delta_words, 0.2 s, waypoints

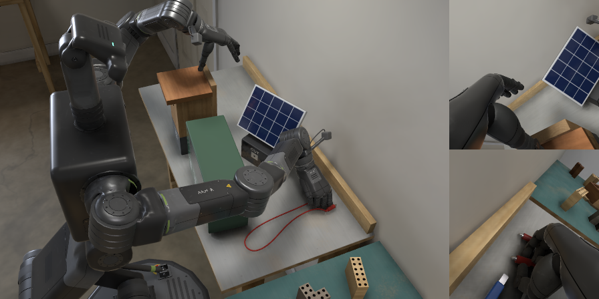R 296 1054 827, 15 99 5, 46 -3 -89, 2, tips 18 33 106, 19 58 108, 6 44 74, -10 40 66, -21 39 60. L -18 733 1106, 4 99 10, -93 7 -36, 96, tips 15 12 123, 21 -106 124, 4 -106 125, -13 -107 122, -28 -104 102. Base. Camera 1049, 0 71 71, 100 0 0

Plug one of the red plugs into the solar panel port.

R down 2 tipaway 0 close 2t500503498i500497497m500500497r500500497l501500497 L right 0 B500500500
